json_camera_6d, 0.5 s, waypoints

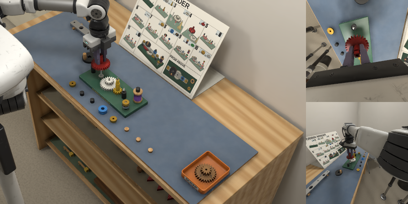R -190 -154 1683, -5 69 72, 73 -46 50, 17. Base. Camera 1235, 5 -69 -72
{"arm": {"position": [-0.190, -0.154, 1.683], "rotation": [-0.681, -0.551, 0.483, 0.731, -0.464, 0.501], "gripper": 0.017}, "base": [0.000, 0.000, 0.000]}

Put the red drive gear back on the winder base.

{"arm": {"position": [-0.191, -0.150, 1.689], "rotation": [-0.681, -0.552, 0.481, 0.731, -0.464, 0.501], "gripper": 0.012}, "base": [0.000, 0.000, 0.000]}
